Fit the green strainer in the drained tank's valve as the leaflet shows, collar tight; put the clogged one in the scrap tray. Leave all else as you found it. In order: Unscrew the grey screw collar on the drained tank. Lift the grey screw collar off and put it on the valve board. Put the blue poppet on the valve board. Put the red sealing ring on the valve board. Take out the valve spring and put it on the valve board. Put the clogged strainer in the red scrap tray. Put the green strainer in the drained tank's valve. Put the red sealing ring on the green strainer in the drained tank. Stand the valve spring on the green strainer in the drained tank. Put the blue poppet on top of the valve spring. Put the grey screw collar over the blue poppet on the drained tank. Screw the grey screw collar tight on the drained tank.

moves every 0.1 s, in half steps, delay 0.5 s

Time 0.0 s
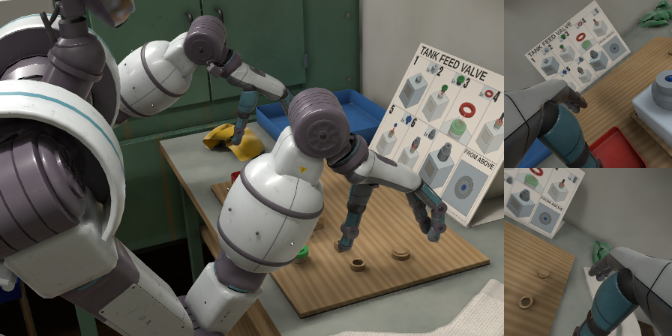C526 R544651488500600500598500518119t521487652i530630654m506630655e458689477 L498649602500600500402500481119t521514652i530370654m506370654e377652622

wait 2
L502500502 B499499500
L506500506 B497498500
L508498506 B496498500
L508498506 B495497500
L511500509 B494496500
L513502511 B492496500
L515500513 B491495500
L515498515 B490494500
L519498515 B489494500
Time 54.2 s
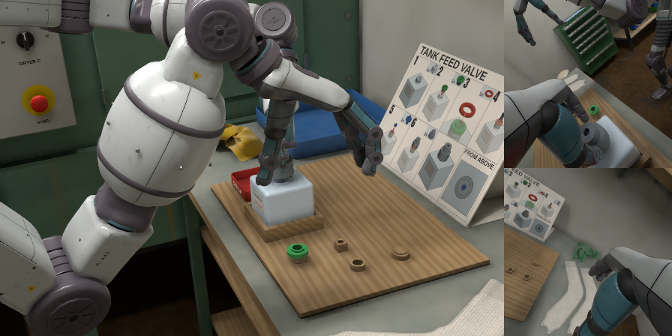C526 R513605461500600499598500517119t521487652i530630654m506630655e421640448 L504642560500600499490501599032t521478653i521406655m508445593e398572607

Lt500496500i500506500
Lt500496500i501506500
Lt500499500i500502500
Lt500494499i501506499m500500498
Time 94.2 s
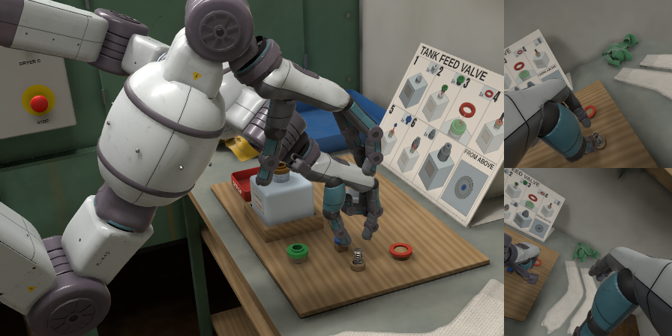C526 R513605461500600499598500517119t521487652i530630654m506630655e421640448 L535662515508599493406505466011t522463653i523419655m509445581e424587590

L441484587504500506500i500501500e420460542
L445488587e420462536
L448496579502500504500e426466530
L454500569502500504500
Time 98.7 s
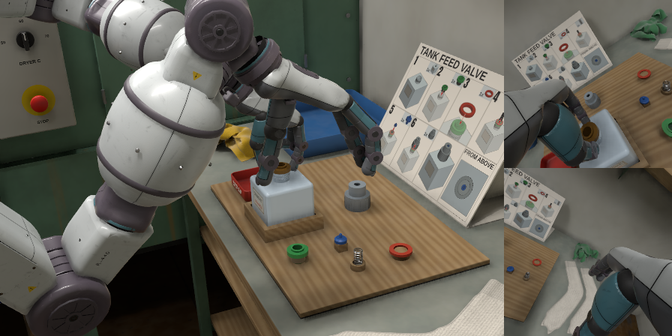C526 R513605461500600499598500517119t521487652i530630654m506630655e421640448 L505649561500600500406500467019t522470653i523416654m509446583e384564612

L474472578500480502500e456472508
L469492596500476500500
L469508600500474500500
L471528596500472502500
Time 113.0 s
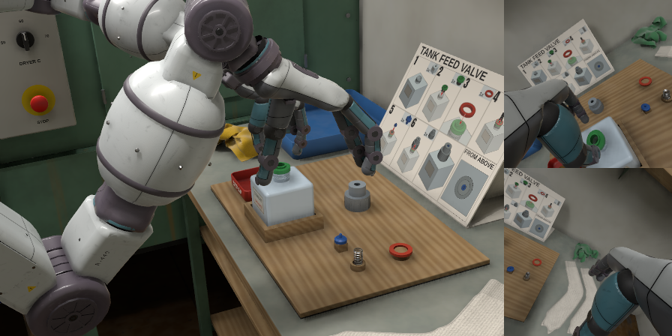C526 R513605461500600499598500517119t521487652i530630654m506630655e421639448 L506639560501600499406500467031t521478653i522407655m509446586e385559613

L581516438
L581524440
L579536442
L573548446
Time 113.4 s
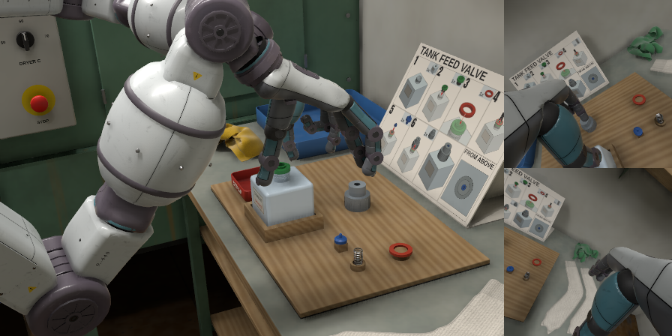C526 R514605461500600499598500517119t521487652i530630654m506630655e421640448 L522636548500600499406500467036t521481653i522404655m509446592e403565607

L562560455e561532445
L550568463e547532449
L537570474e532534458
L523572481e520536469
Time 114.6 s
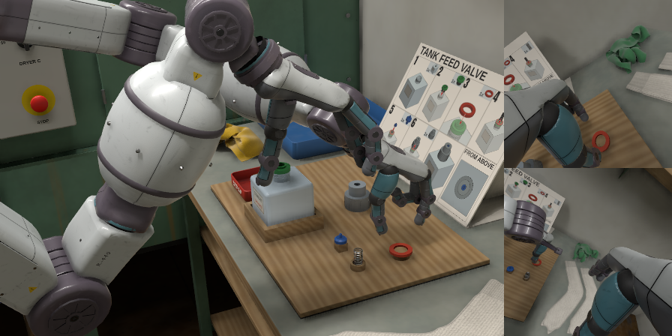C526 R514605461500600499598500517119t521487652i530630654m506630655e421640449 L558664521500600499406500467036t521481653i522404655m508446592e440584579

L500520500
L500526500
L500524502e502504494
L500522500
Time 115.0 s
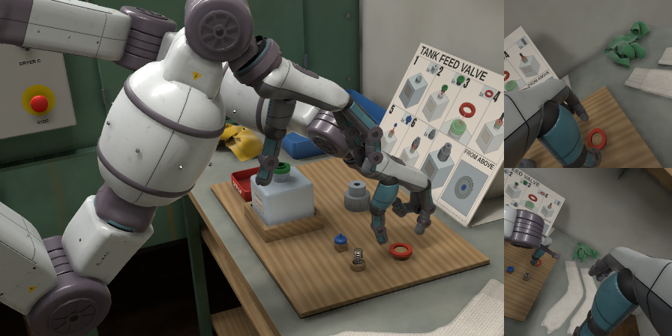C526 R513605461500600499598500517119t521487652i530630654m506630655e421640448 L558668521500600499406500467036t521481653i522404655m508446592e440586578

L500518498
L498518500
L500512502
hold
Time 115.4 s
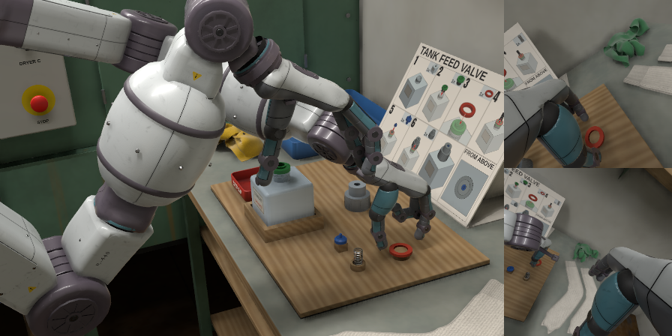C526 R513605461500600499598500517119t521487652i530630654m506630655e421640448 L558672521500600500406500467036t521481653i522404655m508446592e440588577

hold
Lt500498500i500502500
Lt500495500i500506500
hold
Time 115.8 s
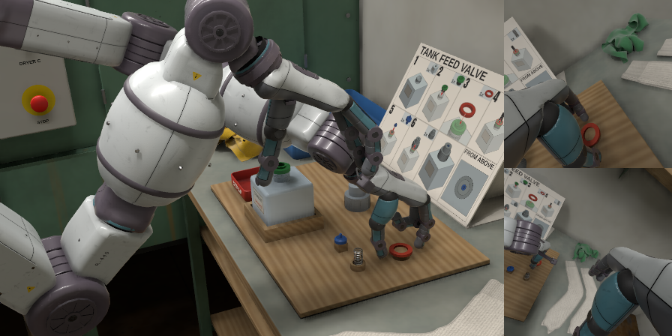C526 R513605461500600499598500517119t521487652i530630654m506630655e421639448 L558676521500600499406500467036t521481653i522404655m508446592e440589576

Lt500496500i500506500
Lt500496500i501506500
Li501506500
Lt500496500i501506500
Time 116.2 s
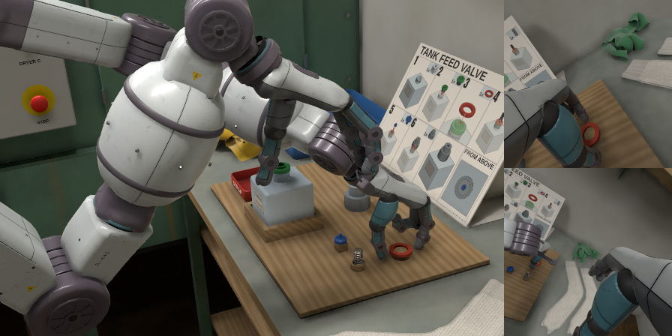C526 R513605461500600499598500517119t521487652i530630654m506630655e421639448 L558677521500600499406500467035t521480653i522405655m508446592e440589576

Lt500496500i500506500
Lt500499500i500502500
Lt500496499i500505498m500500498
Lt500495499i500506498m500500496
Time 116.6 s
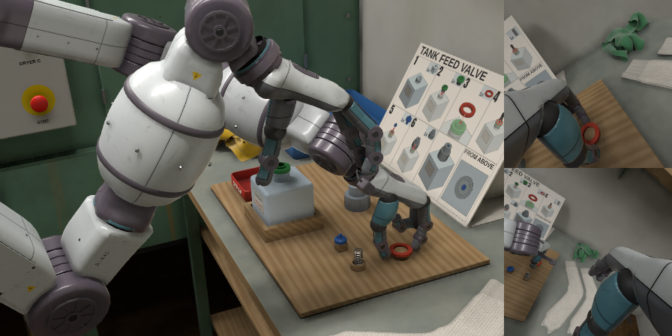C526 R513605461500600499598500517119t521487652i530630654m506630655e421639448 L558677521500600499406500467025t521475653i523412655m508446592e440589576

Lt501493499i501507499
Lt500493499m500500496
L500498500m500500496
L500482500m500500496
L498462500502500500500m500500496
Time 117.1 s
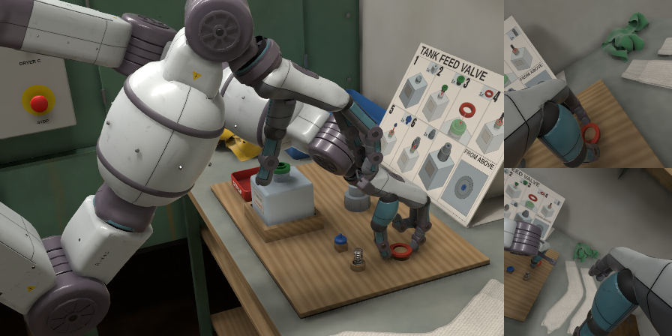C526 R513605461500600499598500517119t521487652i530630654m506630655e421639448 L558677521500600499406500467023t521474653i523416655m508446592e440589576

L496440504
L490428505502500502500m500499497e497462524
L479414515504500504500e492452534
L465410526506500504500e478450541
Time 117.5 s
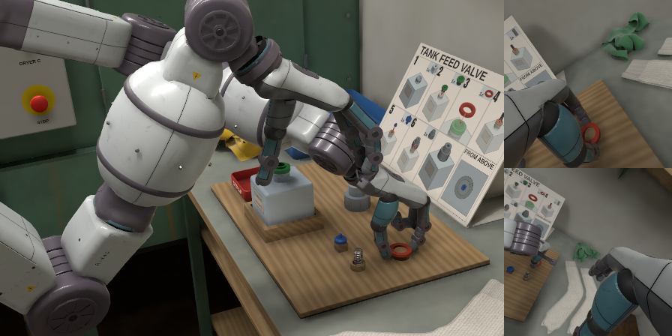C526 R513605461500600499598500517119t521487652i530630654m506630655e421639448 L558677521500600499406500467022t521473653i523416655m508446587e440589576

L448418537506500504500e463454548
L436428545506500504500e451456553
L425448554506500504500e441464555
L419460558506500504500e433466556
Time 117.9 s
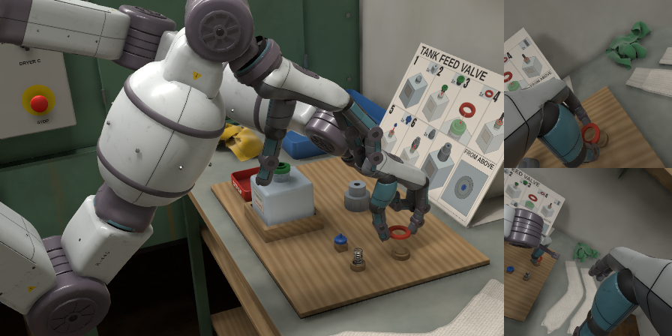C526 R513605461500600499598500517119t521487652i530630654m506630655e421639448 L557665522501600501406501467022t521473653i523416655m509446582e439584580

L415472561506500506500
L415482563506500506500
L415492563506500506500
L417498559506500504500
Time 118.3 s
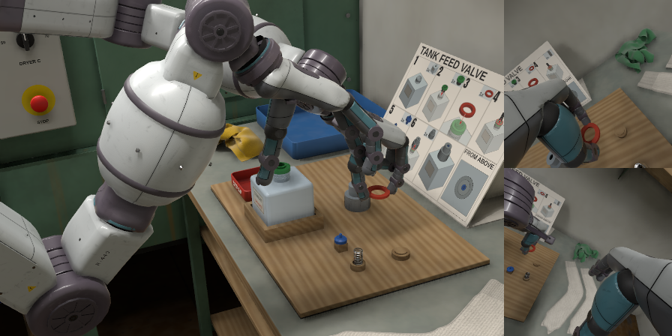C526 R513605461500600499598500517119t521487652i530630654m506630655e421639448 L546647530499600506406501467022t521473653i523416655m509445581e432574590

L425500554504500504500
L434502548504500504500e435474528
L446504539
L456506532502500502500
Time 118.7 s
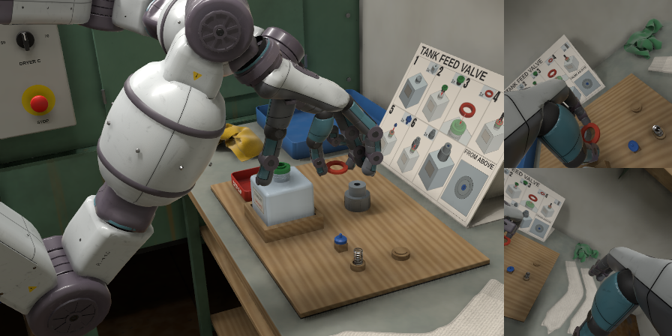C526 R513605461500600500598500518119t521487652i530630654m506630655e421640449 L529641543498599510406501467022t521473653i523416655m509445581e416568601

L467510524
L479510517502500502500
L490508509
hold
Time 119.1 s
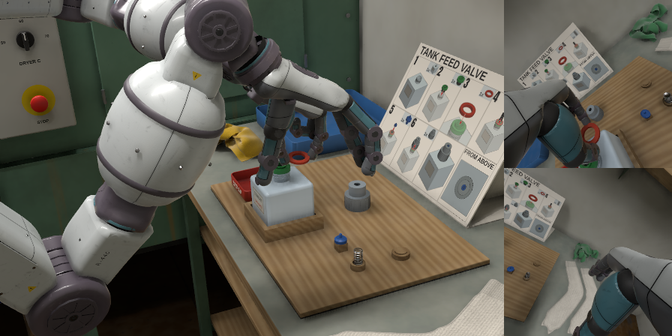C526 R513605461500600499598500518119t521487652i530630654m506630655e421640449 L512640555496599514405501467022t521473653i523416655m509445581e399564609

L500500500t502493499
hold
L500500500
L502506500
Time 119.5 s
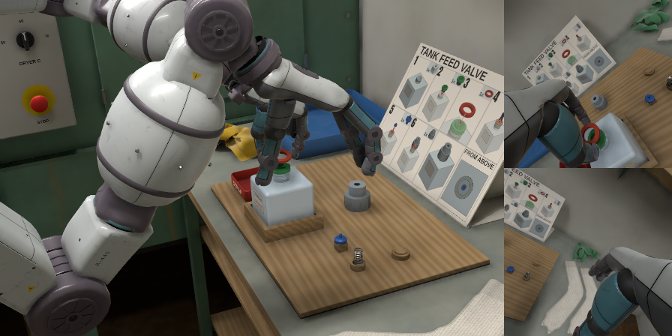C526 R513605461500600499598500517119t521487652i530630654m506630655e421640448 L505642560495599516405501468022t521473653i523416655m509445581e392561611

L504514498498500498500
L502516498
L500514500
L500510504
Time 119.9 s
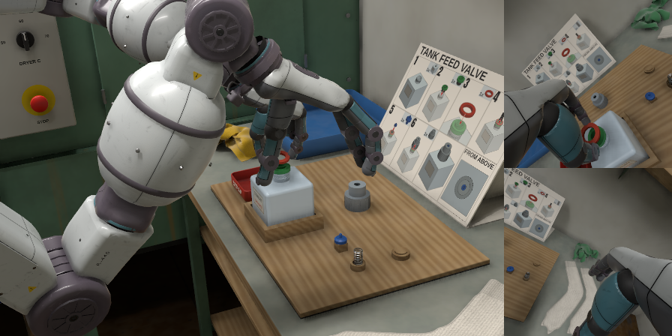C526 R513605461500600499598500517119t521487652i530630654m506630655e421640448 L505643561495599516405500468022t522473653i523416655m509445581e391561611

L498508506
L498506506490500497500
L498504506477500491500
L498502506477498491500
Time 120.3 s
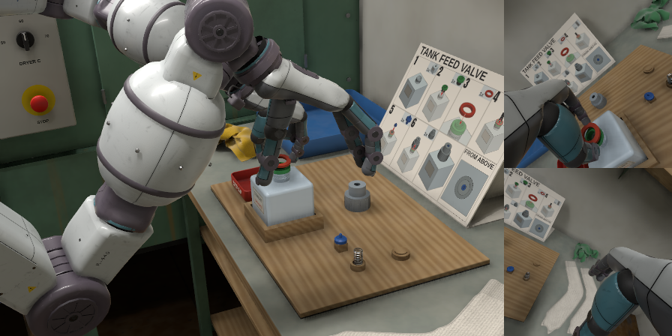C526 R513605461500600499598500517119t521487652i530630654m506630655e421640448 L505645560496599515405501468022t522473653i523416655m509445581e391562611

L496504504482498493500
L498502502490500497500
L500500500t500494499
hold
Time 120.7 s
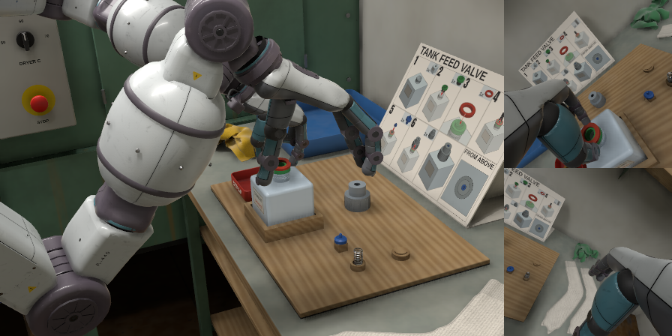C526 R513605461500600499598500517119t521487652i530630654m506630655e421640448 L505647561496599513405501468022t522473653i523416655m509445581e390563612

hold
Lt500495500i501505499
L500498500t500498500i500502500
Lt500501500i500499500
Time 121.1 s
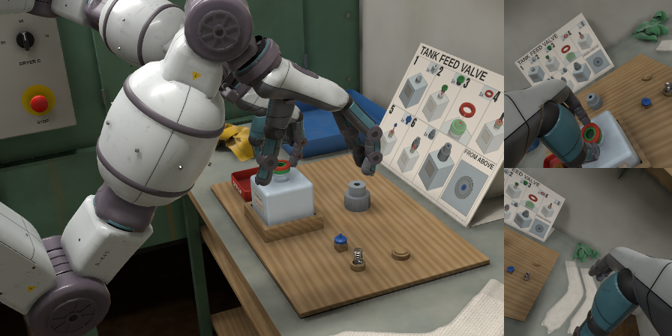C526 R513605461500600499598500517119t521487652i530630654m506630655e421640448 L505647562501600500406501467022t522473653i523416655m509445581e384561613

hold
Lt500501500i500499500
L500496500i500499500
L500482500t500503500i499497500
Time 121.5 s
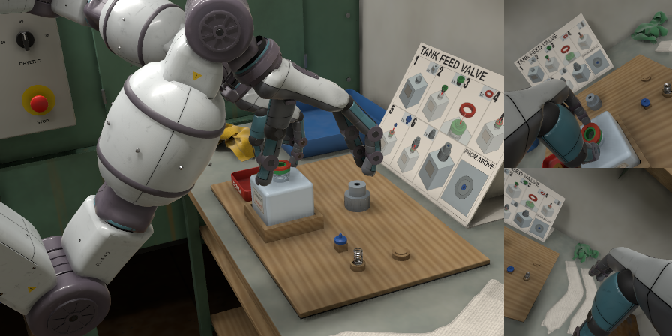C526 R513605461500600499598500517119t521487652i530630654m506630655e421640448 L505647561501600500406501467022t522473653i523416655m509445581e384561613

L502466496t500506500i499492500m500501503
L513458481t500509500i499489499m500500507
L528460460t500496500i501505499m500500511e540496494
L545476436t500492500i501507500
L558490417t500489500i500505500
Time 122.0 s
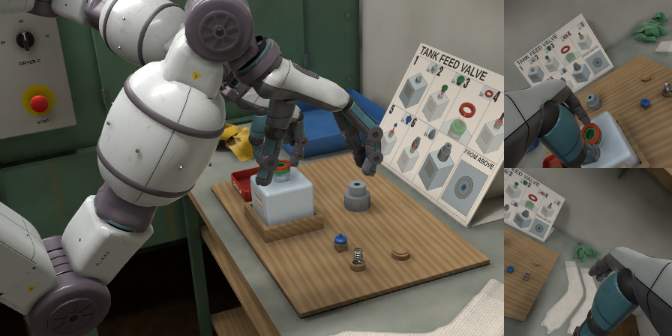C526 R513605461500600499598500517119t521487652i530630654m506630655e421640448 L505647561501600500406501467025t522475653i523414655m509445581e384561613

L561500409t500494500i500503500
L561506409t500496500i500503500e600530459
L559514411t500500499i500502500
L559524413502500500500t500496499i501506499m500500498
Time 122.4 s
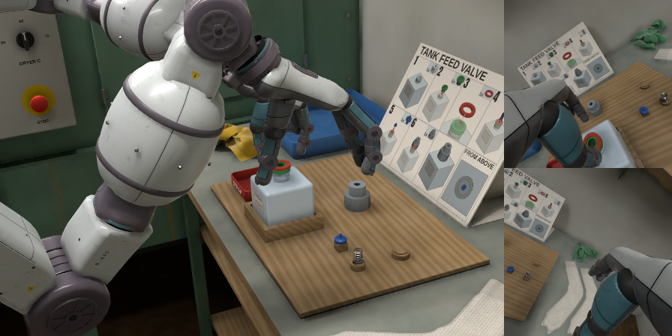C526 R513605461500600499598500517119t521487652i530630654m506630655e421640448 L507639557501600499406501467034t522481653i522407655m509446588e387560613

L554540417t500499500i500501500m500500501
L550550425500500500500i500502499m500500501e575538446
L539560442t500497499i500504499m500500498e556534455
L528562458t500499500i500499500m500500501e538534462
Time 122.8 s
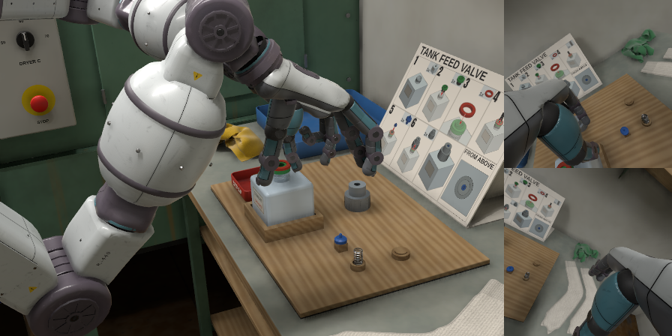C526 R514605461500600499598500517119t521487652i530630654m506630655e421640448 L520638538501600499406501467020t522470654i523414655m509445593e407566606

L513562475m500500501
L507552488500498498500t499501501
L502544496
L502532498
